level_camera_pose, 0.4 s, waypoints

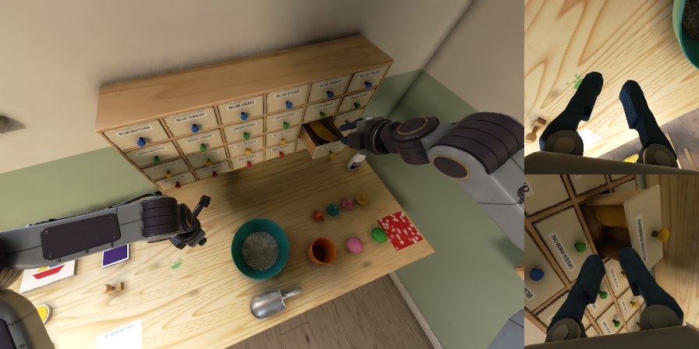R 212 362 326, -24 68 69, 23 73 -64, 14. L -189 581 121, 0 100 0, 77 0 -64, 18. Base. Head 0 60. Camera 742, 0 87 50, 100 0 0
R553590332476568569523573436014 L453645280500600500577500436018 B500500500 E500500

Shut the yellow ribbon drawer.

R554594322472556578519583447008 E499500
